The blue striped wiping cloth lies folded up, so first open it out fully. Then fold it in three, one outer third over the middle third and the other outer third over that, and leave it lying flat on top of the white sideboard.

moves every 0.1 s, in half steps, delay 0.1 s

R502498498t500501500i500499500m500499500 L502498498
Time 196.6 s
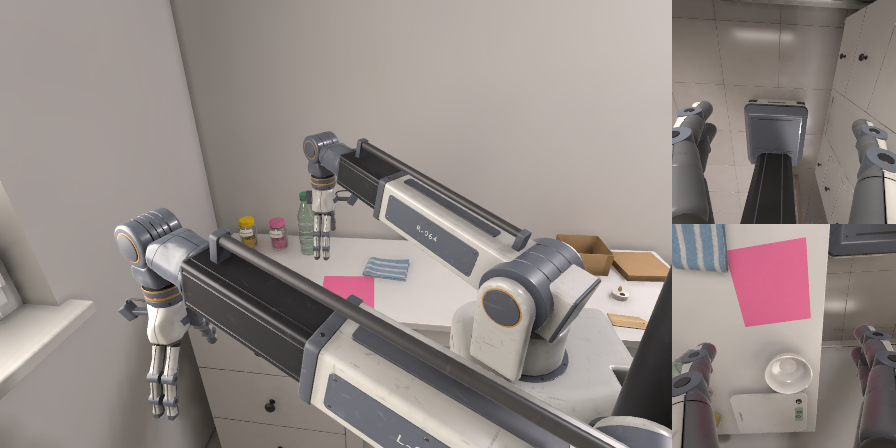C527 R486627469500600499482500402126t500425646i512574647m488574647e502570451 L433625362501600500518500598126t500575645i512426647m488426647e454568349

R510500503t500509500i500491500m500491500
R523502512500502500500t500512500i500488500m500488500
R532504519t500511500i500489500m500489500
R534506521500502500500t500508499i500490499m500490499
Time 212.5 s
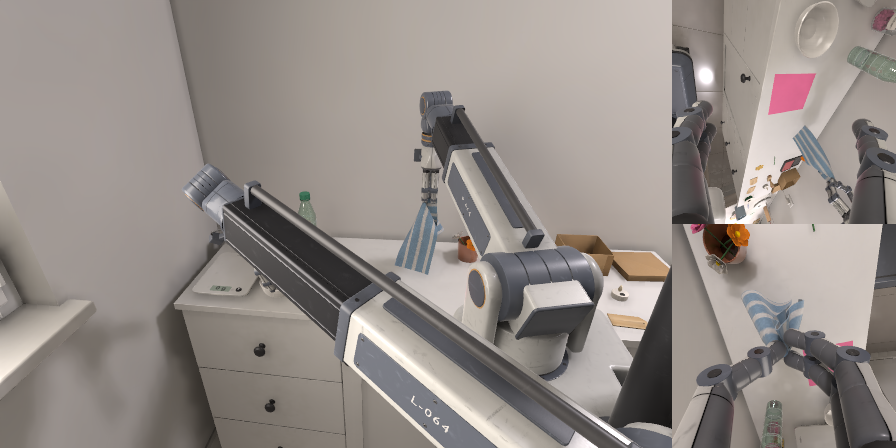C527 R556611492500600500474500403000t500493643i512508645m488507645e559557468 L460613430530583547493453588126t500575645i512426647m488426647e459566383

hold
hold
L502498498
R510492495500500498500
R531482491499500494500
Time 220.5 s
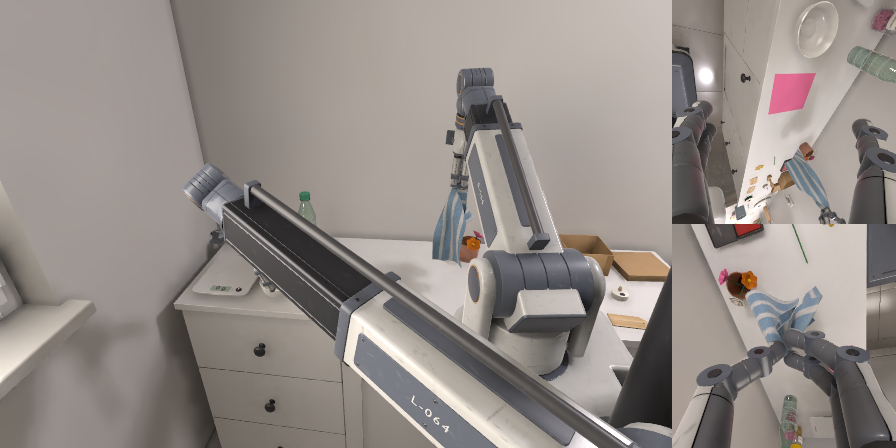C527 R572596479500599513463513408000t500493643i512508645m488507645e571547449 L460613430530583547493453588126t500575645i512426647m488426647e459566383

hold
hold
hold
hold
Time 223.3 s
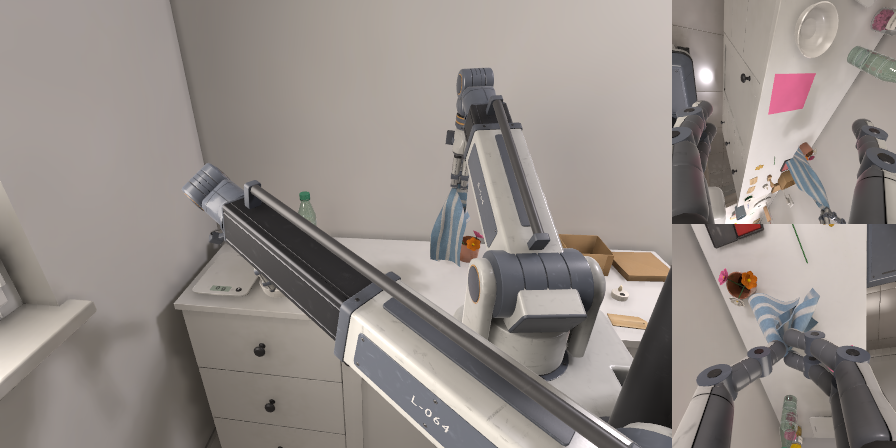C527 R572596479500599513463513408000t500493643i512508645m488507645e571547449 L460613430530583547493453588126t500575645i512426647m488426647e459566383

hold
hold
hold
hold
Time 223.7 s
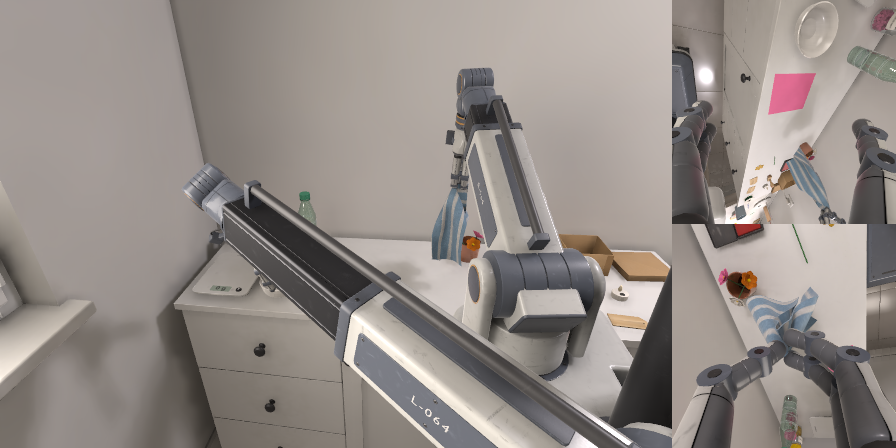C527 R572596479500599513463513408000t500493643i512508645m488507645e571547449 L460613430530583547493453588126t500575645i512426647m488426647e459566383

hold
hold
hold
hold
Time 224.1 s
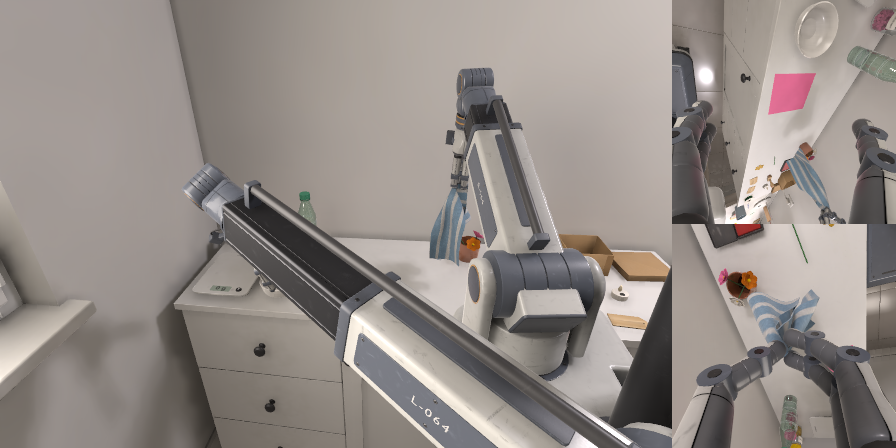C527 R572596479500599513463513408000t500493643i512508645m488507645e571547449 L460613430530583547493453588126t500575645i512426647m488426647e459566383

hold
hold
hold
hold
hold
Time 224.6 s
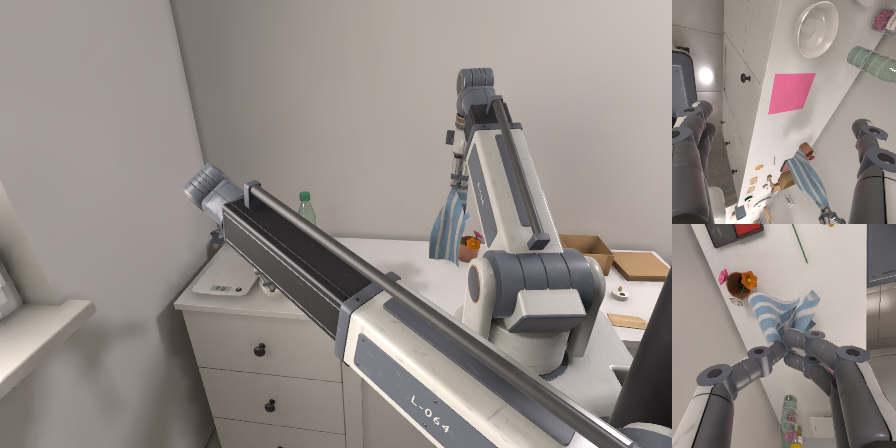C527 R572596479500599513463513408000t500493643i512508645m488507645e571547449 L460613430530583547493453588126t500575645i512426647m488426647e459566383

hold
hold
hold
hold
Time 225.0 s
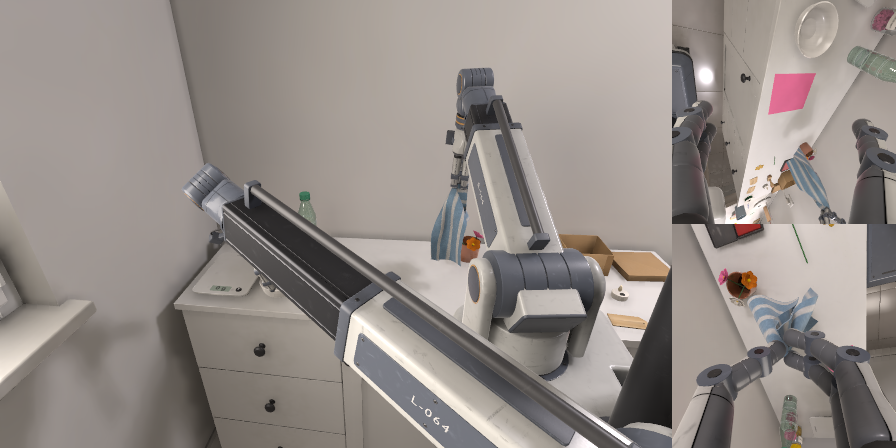C527 R572596479500599513463513408000t500493643i512508645m488507645e571547449 L460613430530583547493453588126t500575645i512426647m488426647e459566383

R510518497496500500500
R520538496492498501500
R524550496488496501500
R522550496488496499500
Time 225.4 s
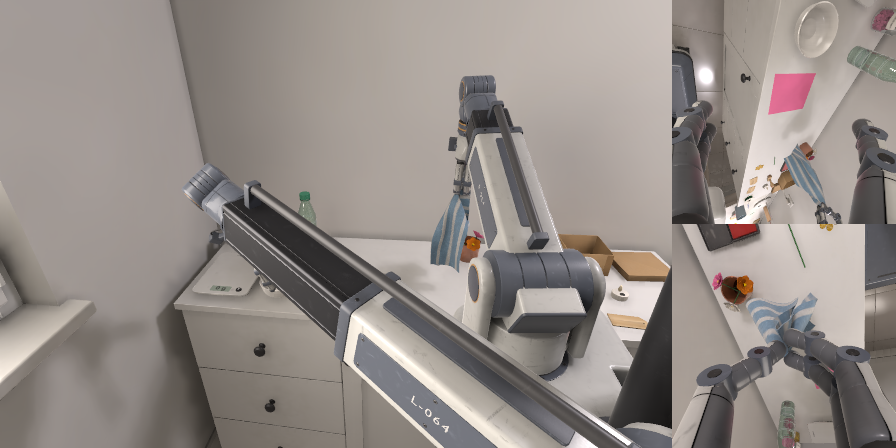C527 R575603479500600508464507407000t500493643i512508645m488507645e574553451 L460613430530583547493453588126t500575645i512426647m488426647e459566383

R514550501488498497500
R501546506487498495500
R474532517491498491500
R450516525497500488500
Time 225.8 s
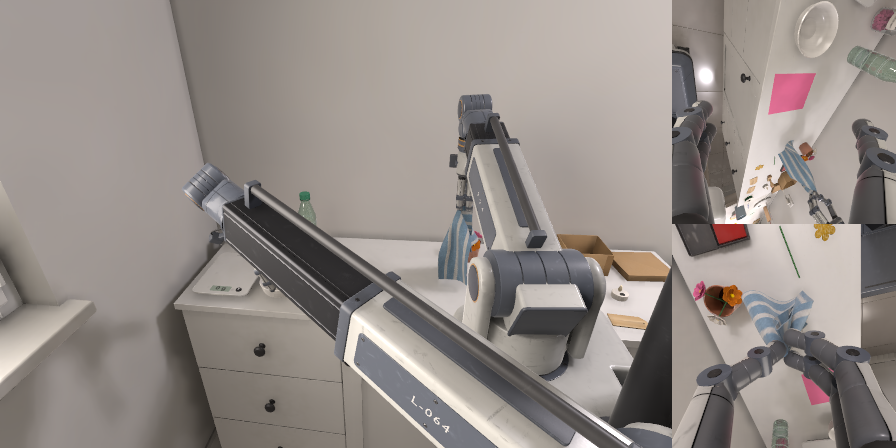C527 R576613480502600500465500406000t500493643i512508645m488507645e574559455 L460613430530583547493453588126t500575645i512426647m488426647e459566383

R439508528499500488500
R437506529499500488500
R439512528497500486500
R439520528497500486500
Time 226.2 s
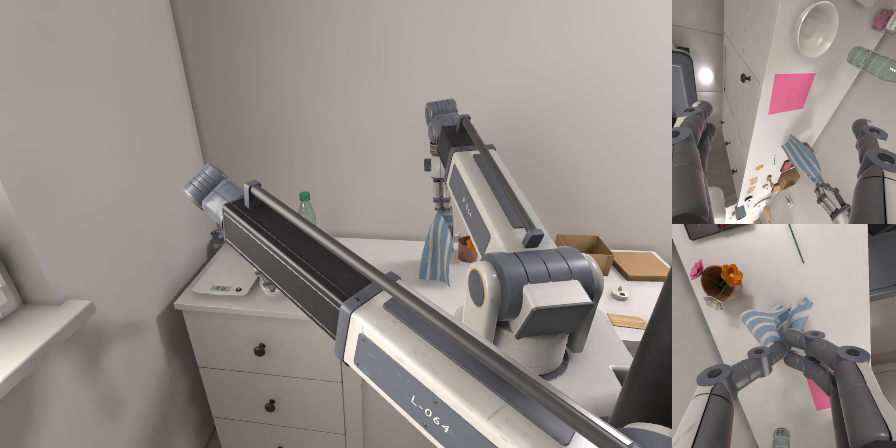C527 R561616487513599497466502406000t500493643i512508645m488507645e557562465 L460613430530583547493453588126t500575645i512426647m488426647e459566383

R440530526499500488500
R442540526499500488500
R444546526499500488500
R446546526499500488500
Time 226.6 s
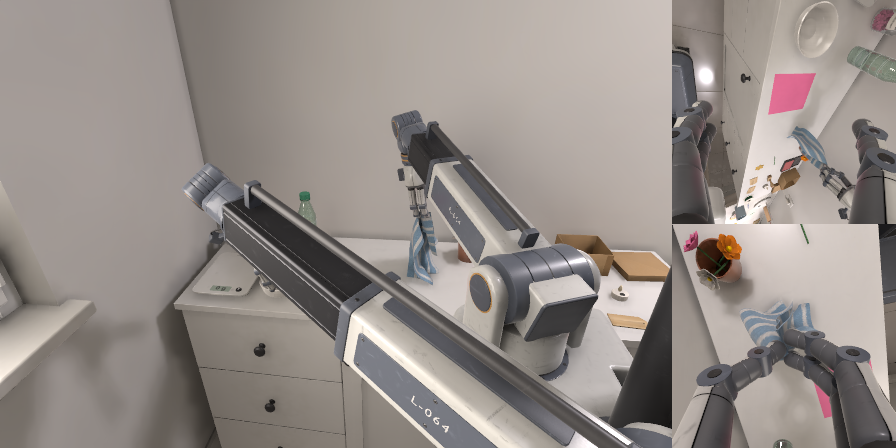C527 R551623493522598495466503406000t500493643i512508645m488507645e545567470 L460613430530583547493453588126t500575645i512426647m488426647e459566383

R450542523499500488500
R456538519497500490500
R473522509499500494500
hold
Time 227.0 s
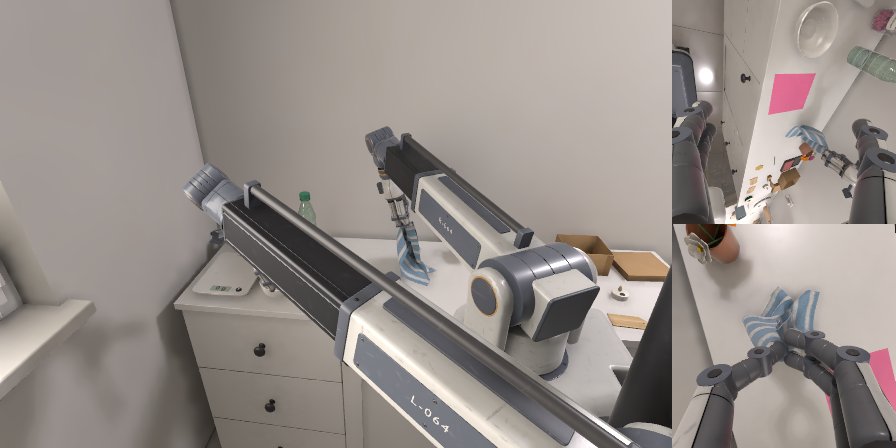C527 R540633498530595494466504406000t500493643i512508645m488507645e530577478 L460613430530583547493453588126t500575645i512426647m488426647e459566383

R502496498
hold
hold
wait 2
R502496498
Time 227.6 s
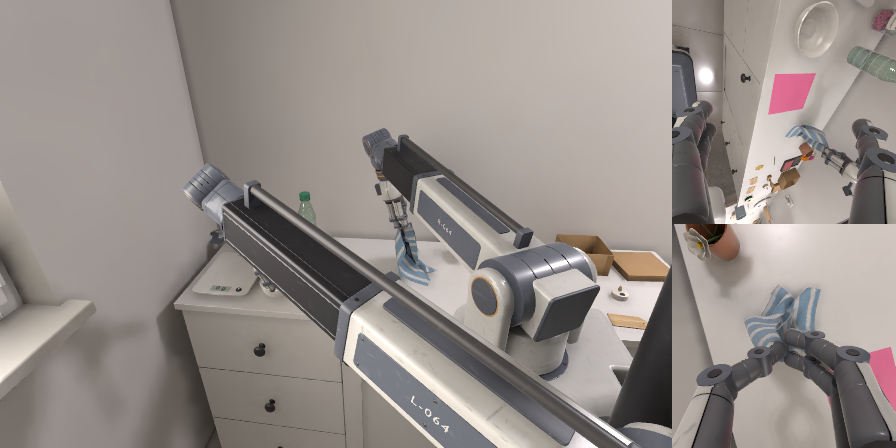C527 R540633498530595494466505406000t500493643i512508645m488507645e530577478 L460613430530583547493453588126t500575645i512426647m488426647e459566383

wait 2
R481504506498500496500
R459512514497500492500
R442518522499500490500
R438520524499500490500
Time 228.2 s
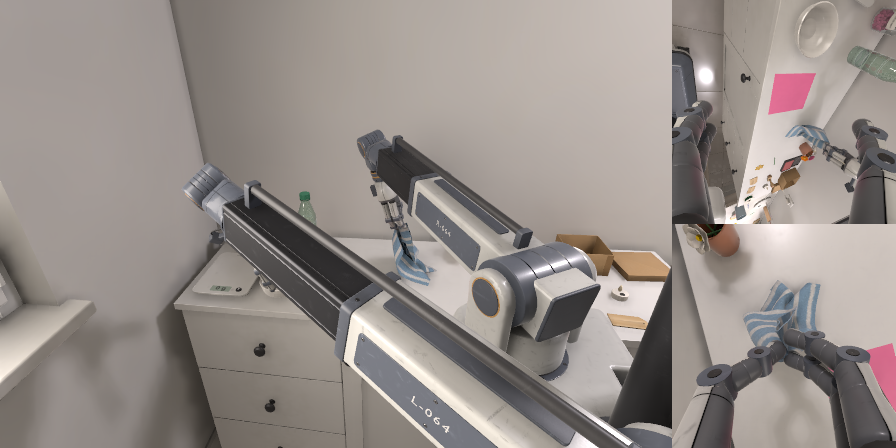C527 R535635500534594493466505406000t500493643i512508645m488507645e522580482 L460613430530583547493453588126t500575645i512426647m488426647e459566383

R436524525499500490500
R438528522499500490500
R446532520499500492500
R451536517499500494500
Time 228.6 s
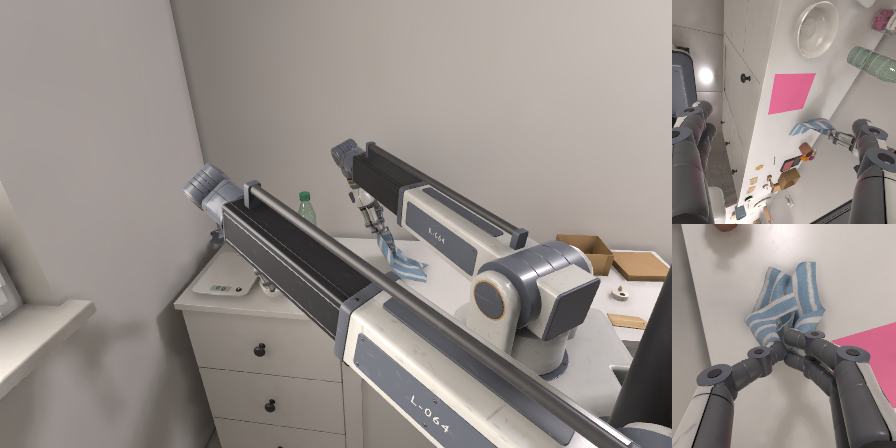C527 R521641506541591492467506406000t500493643i512508645m488507645e507586489 L460613430530583547493453588126t500575645i512426647m488426647e459566383

R459540512501500494500
R463542510502500496500
R463544508502498496500
R463544510502498496500
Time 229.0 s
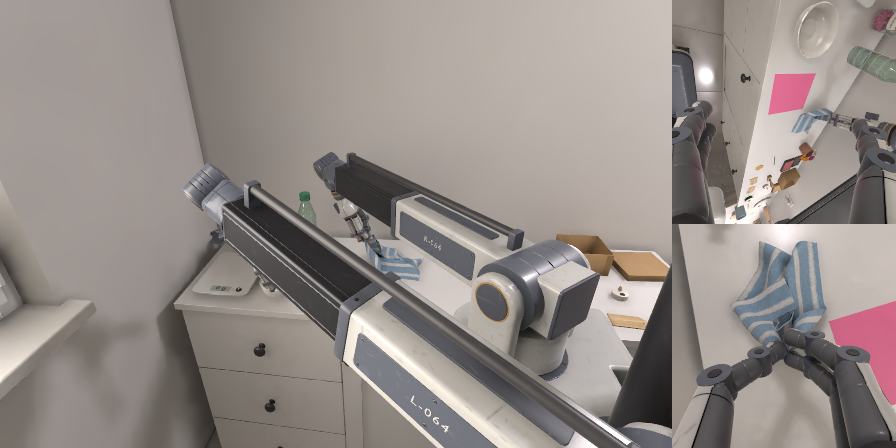C527 R514649508544589492467508406000t500493643i512508645m488507645e499593492 L460613430530583547493453588126t500575645i512426647m488426647e459566383

R463546510502500496500
R465544510502500496500
R467542507506498499500
R471536507510498501500
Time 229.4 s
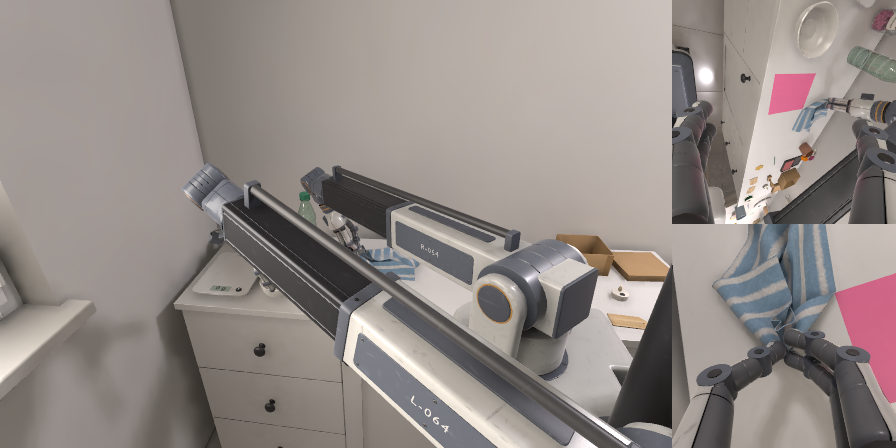C527 R506659511548587492468509406000t500493643i512508645m488507645e490603494 L460613430530583547493453588126t500575645i512426647m488426647e459566383

R482520502508498501500
hold
R502498498
hold
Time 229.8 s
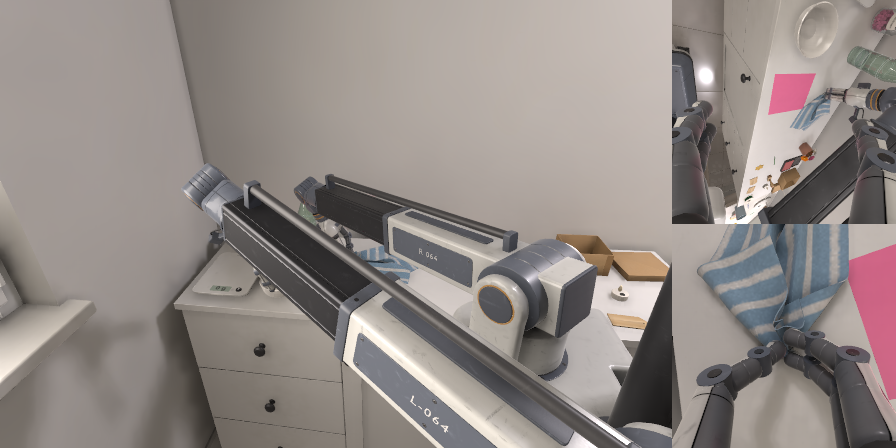C527 R501665512548588497469514406000t500493643i512508645m488507645e486607493 L460613430530583547493453588126t500575645i512426647m488426647e459566383

hold
R500494498t500502500i500498500
R496492500502500502500t500498501i500501501m500501501
R496492500t500493502i500505502m500506502
R496492498t500491502i500507501m500508502
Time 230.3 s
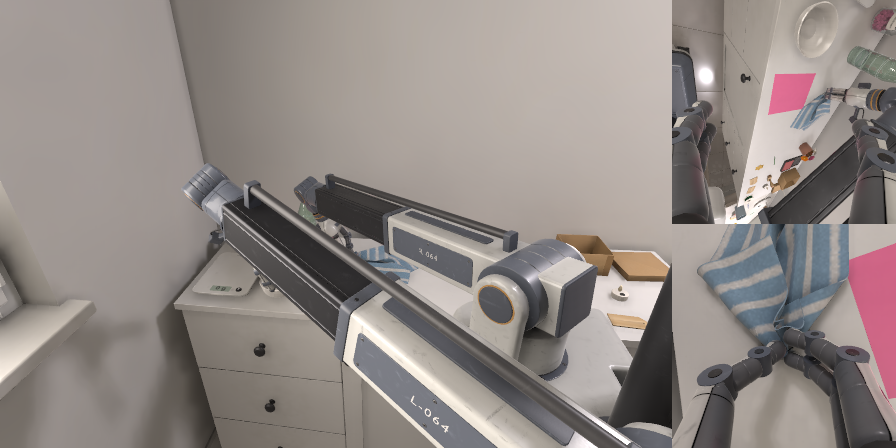C527 R501665512547588498469514406000t500493643i512508645m488507645e486607493 L460613430530583547493453588126t500575645i512426647m488426647e459566383

R496492498502500500500t500489502i500510501m500511501
R496492500504498502500t500495501i500505500m500505500
R496492500t500492500i500508500m500508500
R496488498502500502500t500496500i500504500m500504500
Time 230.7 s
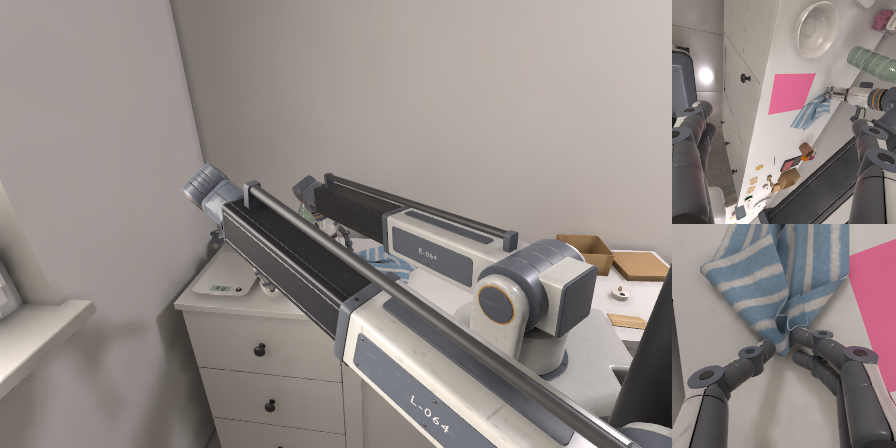C527 R500664513547588499469515406016t500483645i512516646m488516646e486606493 L460613430530583547493453588126t500575645i512426647m488426647e459566383

R500470498499500510500t500488500i500512500m500512500
R506446497498500520500t500496500i500504500m500504500
R519428492497502530500t500490500i500511500m500511500
R535424486495502535500t500487500i500514500m500514500
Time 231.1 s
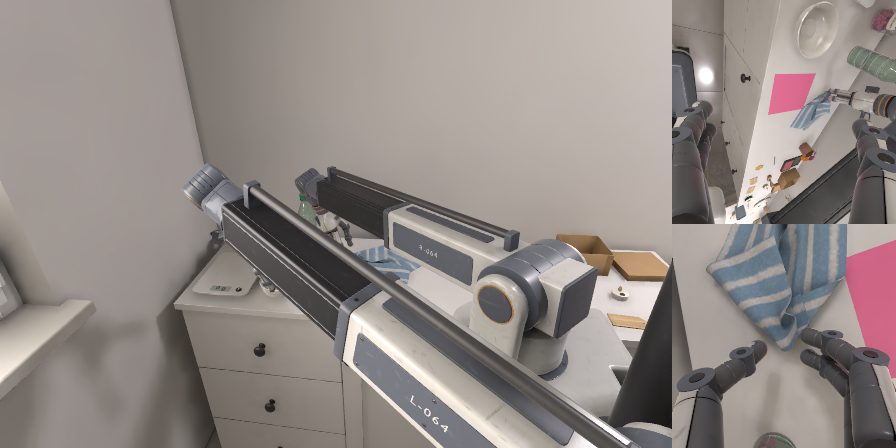C527 R499658513540592499469513406033t500474645i512525646m488524646e489600492 L460613430530583547493453588126t500575645i512426647m488426647e459566383

R562438476497502530500i500513500m500513500
R587460467500502524500
R599474462502502520500
R600478460502502518500
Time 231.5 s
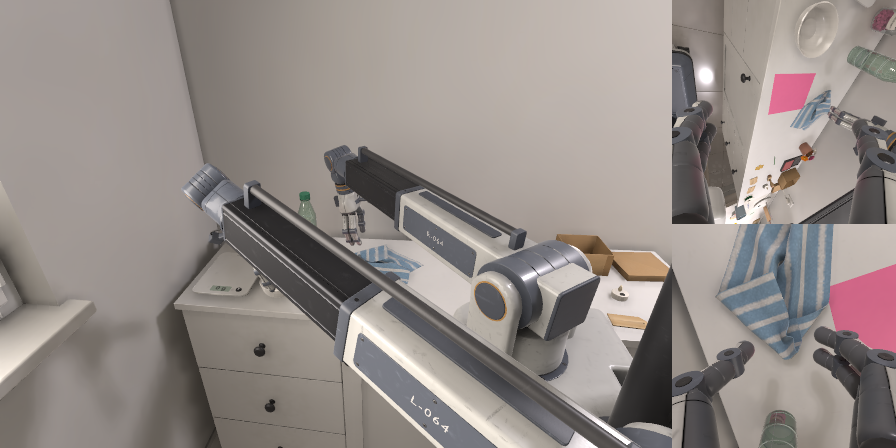C527 R511646509519598498465504406057t500462645i512537646m488537646e511586487 L460613430530583547493453588126t500575645i512426647m488426647e459566383

R600478460502502518500
R597480462504504516500
R585482467503502514500
R568486473501502512500
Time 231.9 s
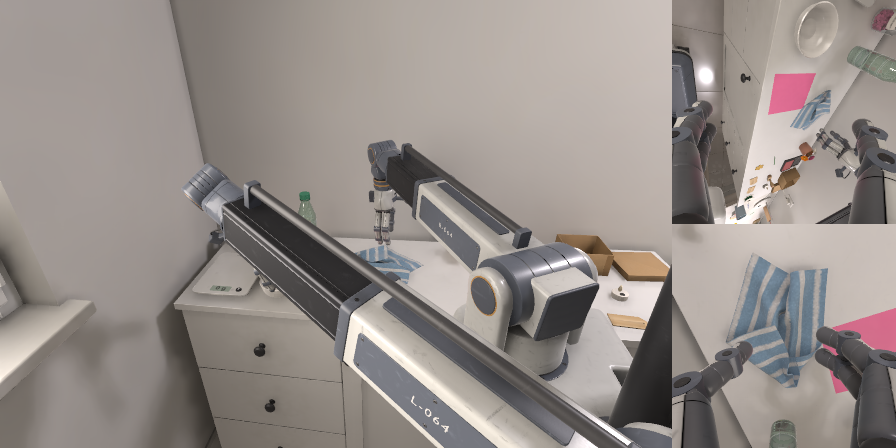C527 R534642500504600500463502407059t500461645i512538646m488538646e541582474 L460613430530583547493453588126t500575645i512426647m488426647e459566383

R539490484
R513494493
hold
hold
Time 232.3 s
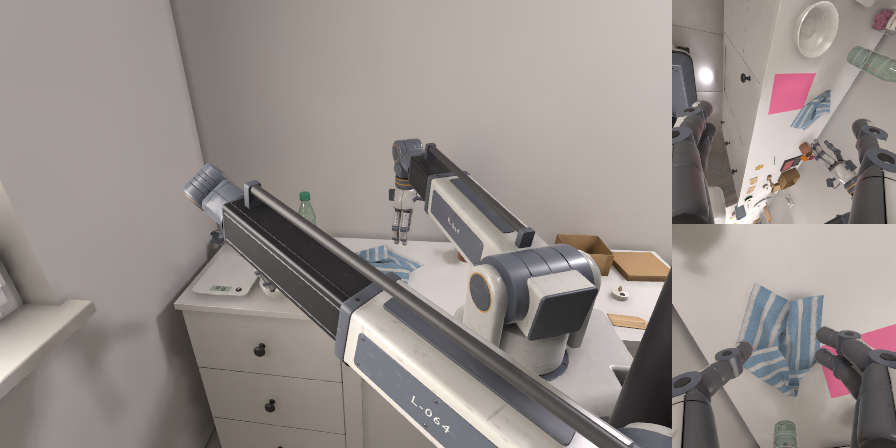C527 R540641497500600500462500407060t500461645i512538646m488538646e546581472 L460613430530583547493453588126t500575645i512426647m488426647e459566383

R504526496500508500500t500496500i500504500m500504500
R505556491500516500500t500493500i500507500m500507500
R509580487500522500500
R509590487500526500500
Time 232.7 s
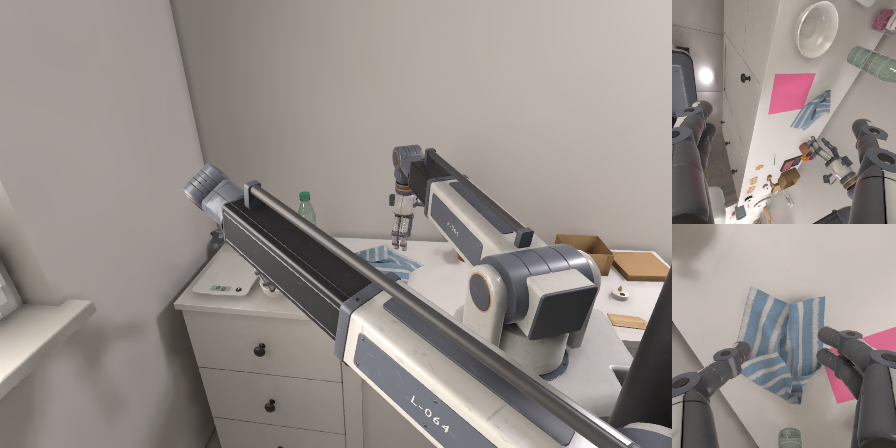C527 R541647496500600500457500410065t500458645i512541646m488541646e547586472 L460613430530583547493453588126t500575645i512426647m488426647e459566383

R507580489500522500500
R505562491502514500500
R504548496
R502540498
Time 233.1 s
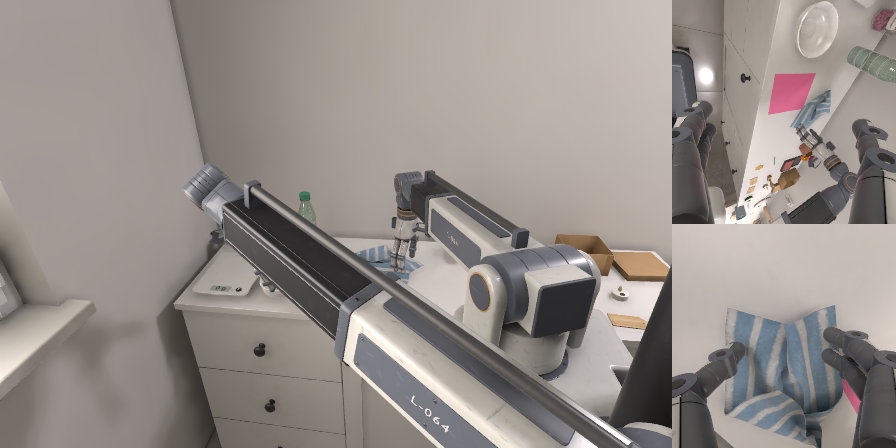C527 R542664494500600500444500417073t500455645i512544646m488544646e548600470 L460613430530583547493453588126t500575645i512426647m488426647e459566383

R500522498
R500510498
Rm500501501
Ri500501501
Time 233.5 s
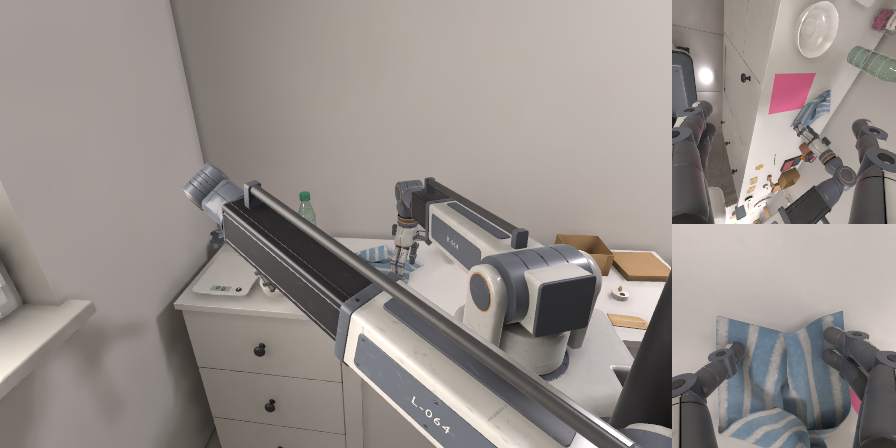C527 R542668494499600500443499418073t500454645i512544646m488544646e548604470 L460613430530583547493453588126t500575645i512426647m488426647e459566383

Rt500496500i500504501m500504501
R506506501502496500500t500495500i500505501m500506501
R513502505502492498500i500506502
R517502504502492498500t500493500i500508501m500508501
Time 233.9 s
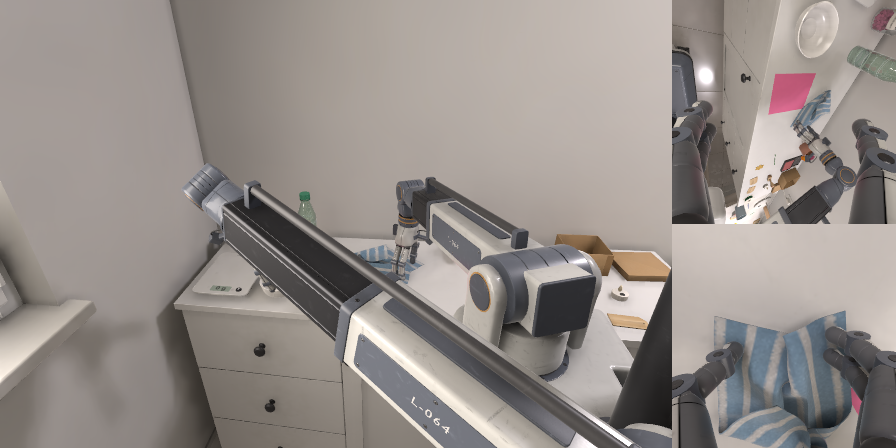C527 R543668495499600500445499417079t500451645i512547646m488547646e549604470 L460613430530583547493453588126t500575645i512426647m488426647e459566383

R519502504502492498500i500506501m500506500
R519502504502490498500i500506500m500507500
R519502506502490498500t500497500i500506500m500507500
R517502506502490498500t500496500i500504500m500506500
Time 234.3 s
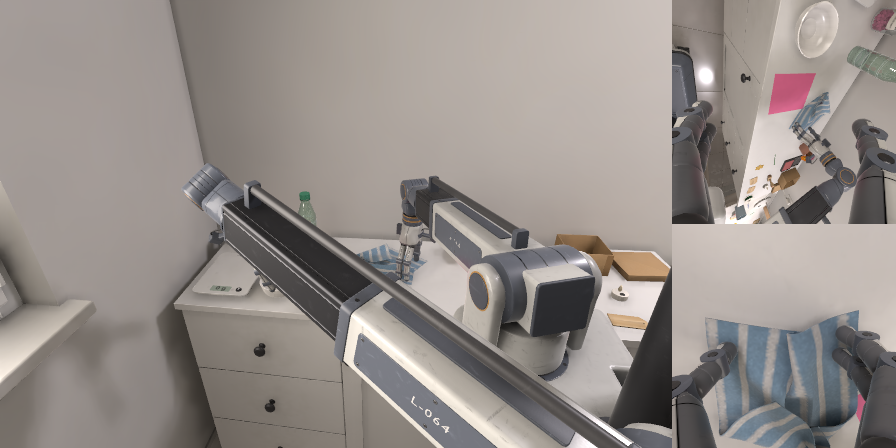C527 R546668496499600499450499413093t500446645i512557647m488556647e551604472 L460613430530583547493453588126t500575645i512426647m488426647e459566383

R517502504502490498500t500494500i500504500m500506500
R517502504502490498500t500493500
R519502506502490500500t500492499i500503500m500504499
R519500506502490500500t500493500m500502500
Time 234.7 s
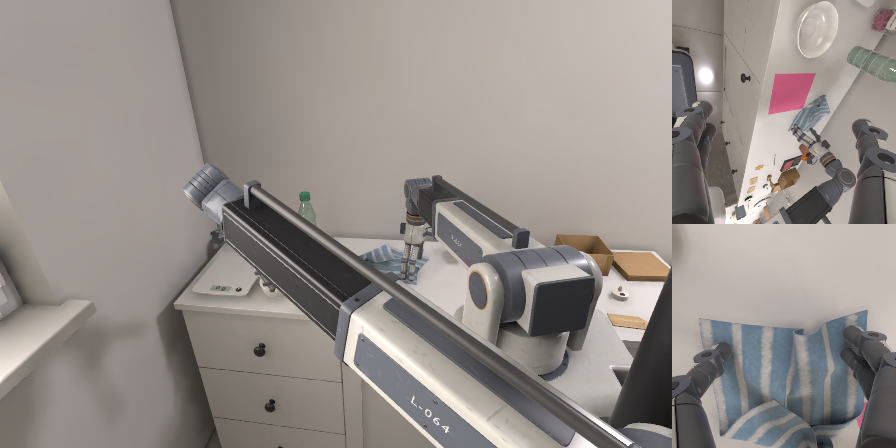C527 R550669498499600500457500410108t500439645i512564646m488564646e554604473 L460613430530583547493453588126t500575645i512426647m488426647e459566383

R517500506502490500500t500492499i500503501m500503500
R517500506502490498500i500501501m500502500
R517500506500490498500t500494499i500502501m500503500
R519500504500492500500t500499500i500499501m500501500
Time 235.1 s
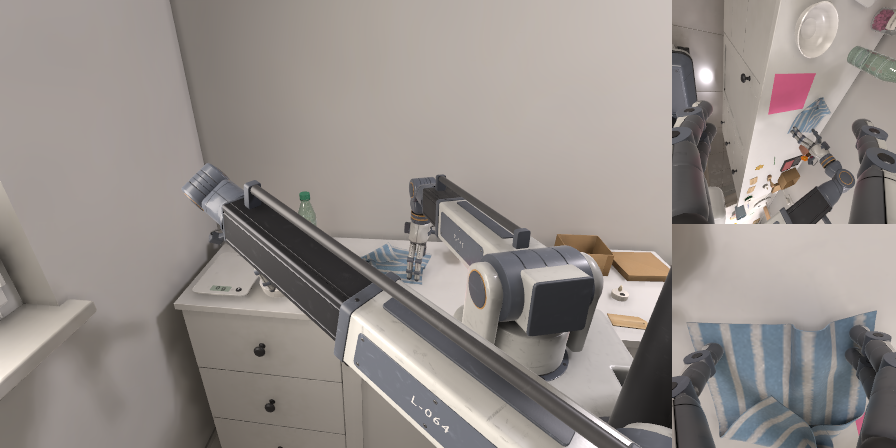C527 R553669499500600500462500408119t500432644i512569646m488568646e556604474 L460613430530583547493453588126t500575645i512426647m488426647e459566383

R517500504502492500500t500499501i500500501m500503501
R517498504502490498500
R517500506502490498500t500498501i500501501m500503501
R517500506502490500500t500498501
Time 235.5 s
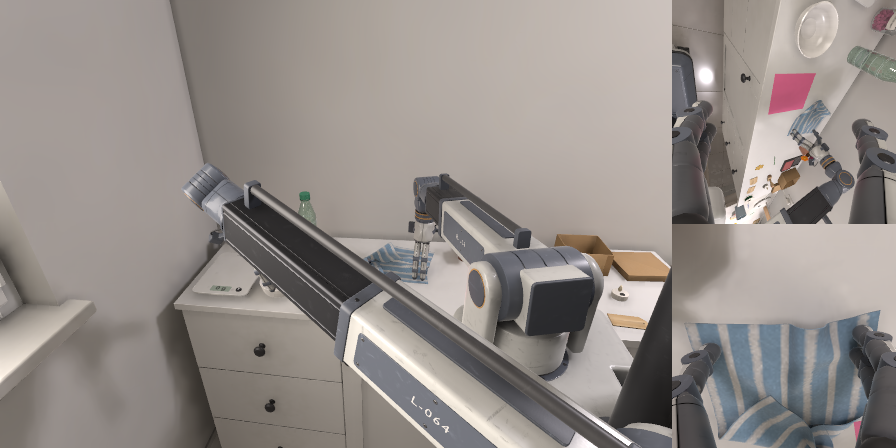C527 R557669501500600500468500405125t500430645i512572646m488573646e559604476 L460613430530583547493453588126t500575645i512426647m488426647e459566383

R519500506500490500500t500497500i500501501m500501500
R519500506500490500500t500498500i500499501m500499501
R517500504502492500500
Ri500497501m500498501
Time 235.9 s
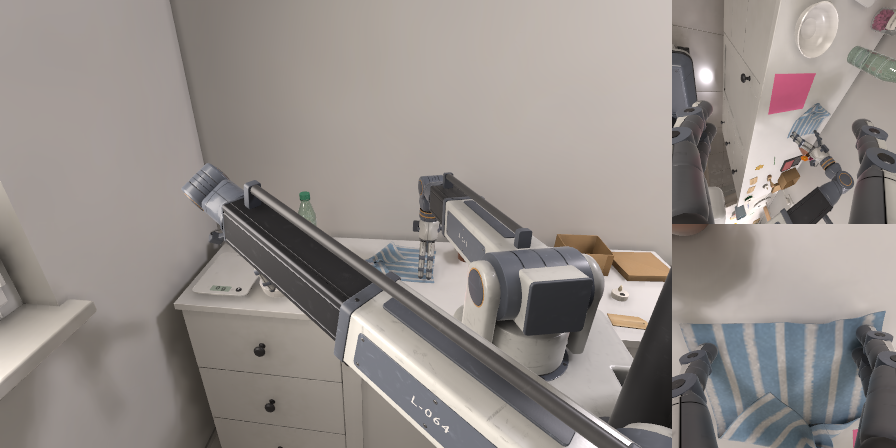C527 R560669502500600500474500403126t500426645i512574646m488574646e562604478 L460613430530583547493453588126t500575645i512426647m488426647e459566383

R504500500i500496502m500497501
R502500500500498498500t500504502m500496502
Rt500510503i500492503m500492503
Rt500515504i500488504m500488504
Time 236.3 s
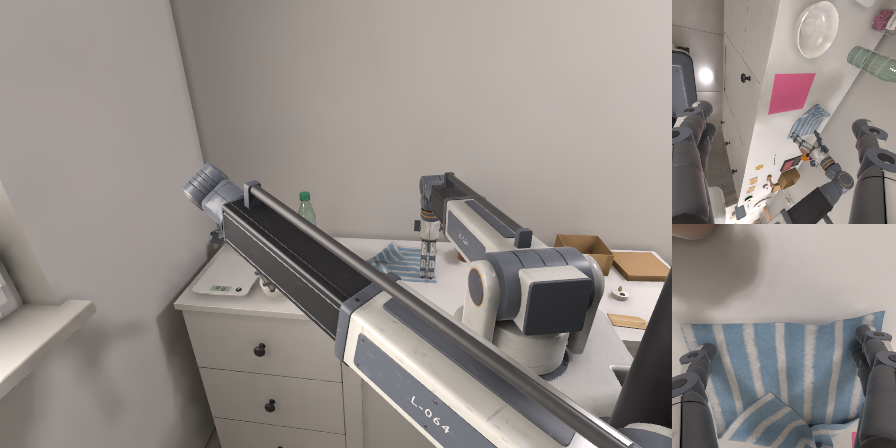C527 R560669503500600500475500403126t500427646i512574647m488574647e562604478 L460613430530583547493453588126t500575645i512426647m488426647e459566383

Rt500518504i500486504m500486504
hold
Rt500509502i500492502m500492502
Rt500503500i500497500m500497500
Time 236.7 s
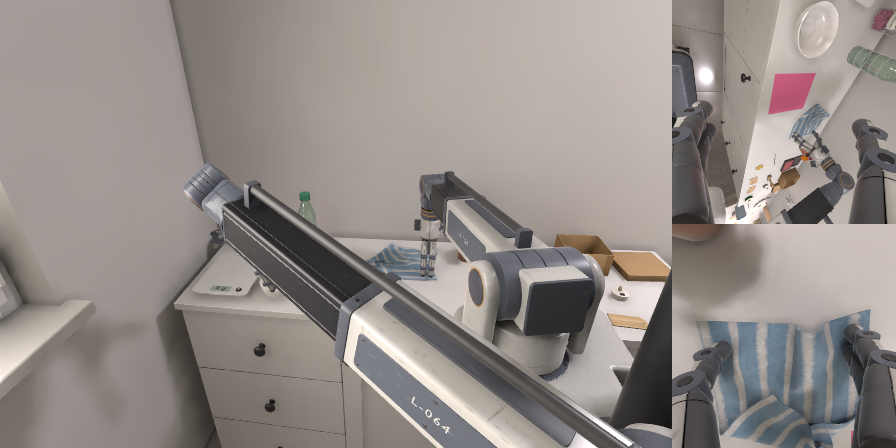C527 R561668503500600500476500403107t500440649i512564650m488565649e562603478 L460613430530583547493453588126t500575645i512426647m488426647e459566383

Rt500499499i500500499m500500499
Rt500497499i500501499m500501499
Rt500496498i500501498
R500488498500504502500m500501499
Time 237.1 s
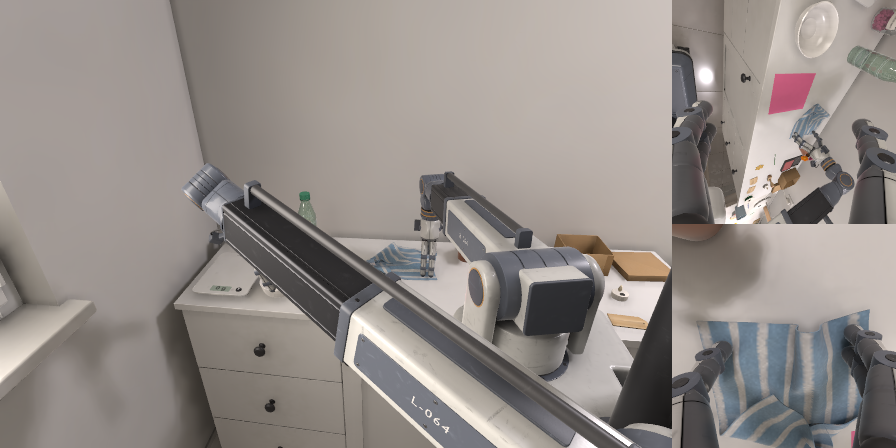C527 R561668503500600500476500403108t500439648i512564649m488565648e562604478 L460613430530583547493453588126t500575645i512426647m488426647e459566383

R498468498502510502500i500501499
R498460500502520502500t500494498i500504499m500503498
R496470498502530504500t500494499i500500499m500501499
R496482500502534504500t500510499i500491499m500492499
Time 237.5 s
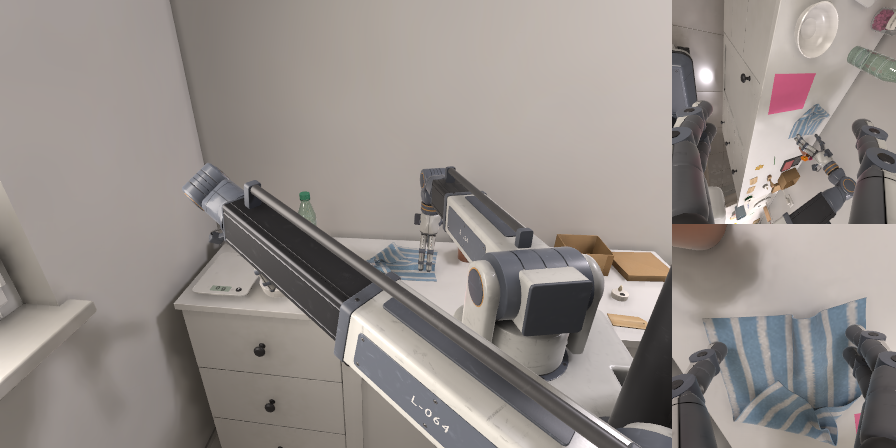C527 R560663503499600501465500406114t500435646i512566647m488566647e562600477 L460613430530583547493453588126t500575645i512426647m488426647e459566383

R496488500502532504500m500489500
R496492500502526504500i500489500m500489500
R498494498500518502500t500506500i500488500m500489500
R498496498500514502500t500504500i500488500m500489500
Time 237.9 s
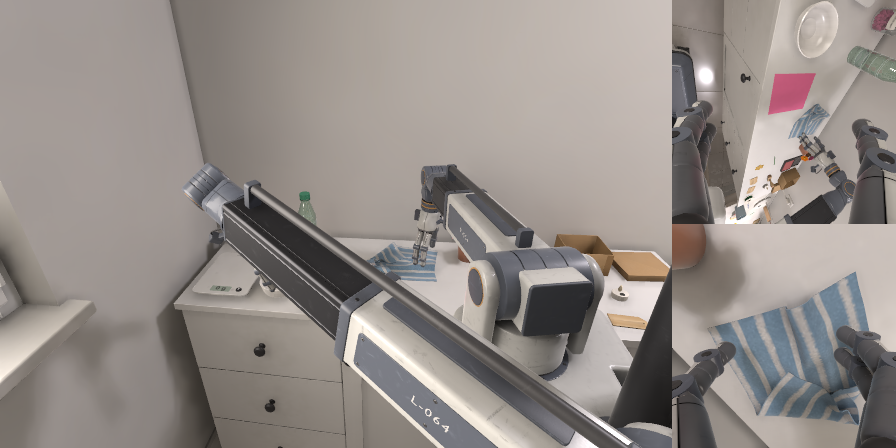C527 R559661503497600503445500417091t500446646i512553647m488554647e563598477 L460613430530583547493453588126t500575645i512426647m488426647e459566383

R498496498500512502500i500488500m500489500
R498496498500514502500t500505500i500488500m500489500
R498496498500514502500t500507500i500488500m500489500
R498496500502514502500t500509500i500488500m500488500
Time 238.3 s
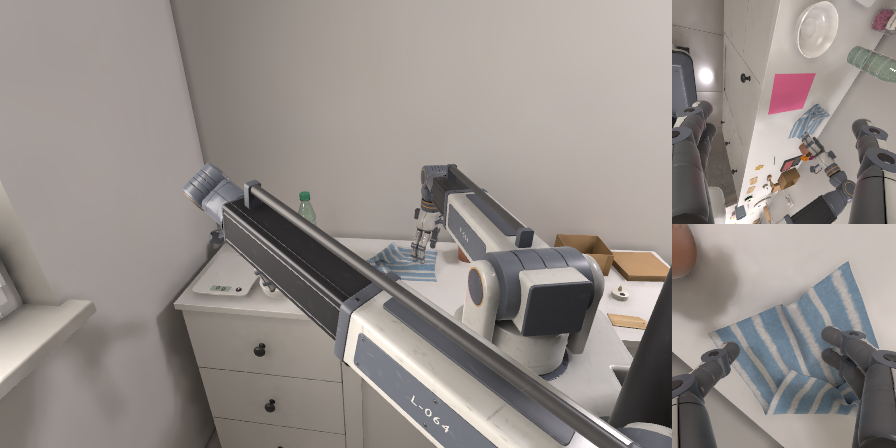C527 R558661504496600503438500422075t500450646i512541647m488543647e563598477 L460613430530583547493453588126t500575645i512426647m488426647e459566383

R498496500502514502500t500509500i500488500m500488500
R498496498500516504500t500509500i500488500m500488500
R498496498500516504500t500511500i500488500m500487500
R500496498500516502500t500512500i500488500m500487500
